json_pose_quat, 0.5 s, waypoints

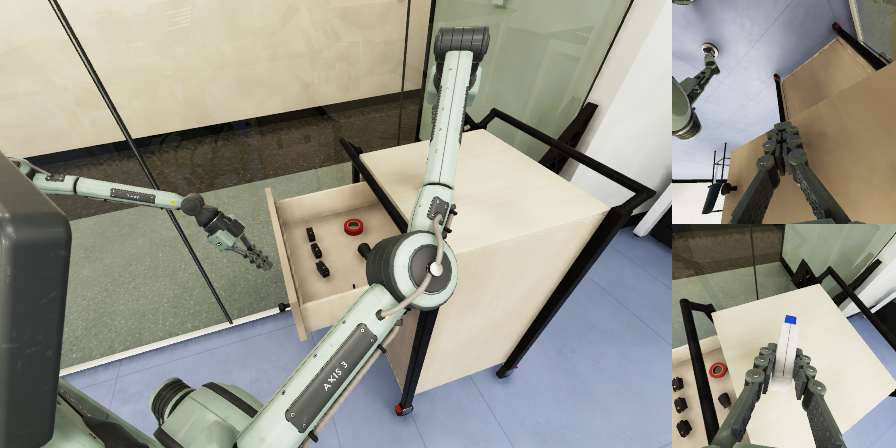R 857 -256 1111, 66 11 -75, 16 -99 0, 23. L 545 107 770, 15 -58 -80, 97 25 0, 0. Camera 168 -368 1404, 64 39 -66, 47 -88 -6
{"right": {"position": [0.857, -0.256, 1.111], "rotation": [0.030, -0.931, -0.074, -0.356], "gripper": 0.023}, "left": {"position": [0.545, 0.107, 0.770], "rotation": [0.250, 0.578, 0.751, -0.196], "gripper": 0.000}}

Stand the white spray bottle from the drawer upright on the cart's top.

{"right": {"position": [0.857, -0.256, 1.098], "gripper": 0.000}, "left": {"position": [0.546, 0.107, 0.771], "rotation": [0.252, 0.579, 0.751, -0.193]}}
